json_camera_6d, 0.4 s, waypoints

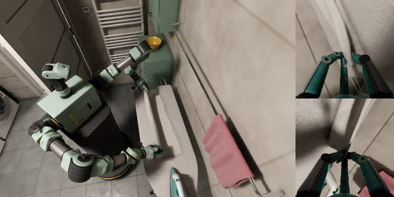R 84 350 1000, 75 12 65, 59 -56 -58, 0, tips 0 -6 148, 0 9 146, -9 4 148. L -2 -56 1307, 60 74 31, -79 47 40, 0, tips 0 8 147, 5 -7 147, -6 -6 148. Camera 2005, -4 -60 -80
{"right": {"position": [0.084, 0.350, 1.000], "rotation": [-0.293, -0.818, 0.495, 0.593, -0.561, -0.577], "gripper": 0.000, "thumb": [0.000, -0.006, 0.148], "index": [0.000, 0.009, 0.146], "middle": [-0.009, 0.004, 0.148]}, "left": {"position": [-0.002, -0.056, 1.307], "rotation": [-0.151, 0.482, -0.863, -0.787, 0.469, 0.400], "gripper": 0.000, "thumb": [0.000, 0.008, 0.147], "index": [0.005, -0.007, 0.147], "middle": [-0.006, -0.006, 0.148]}}

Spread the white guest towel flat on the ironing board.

{"right": {"position": [0.046, 0.379, 1.030], "rotation": [-0.281, -0.824, 0.493, 0.627, -0.546, -0.555], "gripper": 0.040, "thumb": [0.000, 0.023, 0.127], "index": [-0.026, -0.015, 0.118], "middle": [0.027, -0.015, 0.117]}, "left": {"position": [-0.040, -0.027, 1.336], "rotation": [-0.169, 0.455, -0.875, -0.788, 0.471, 0.397], "gripper": 0.040, "thumb": [0.000, -0.021, 0.127], "index": [-0.027, 0.015, 0.117], "middle": [0.028, 0.017, 0.116]}}
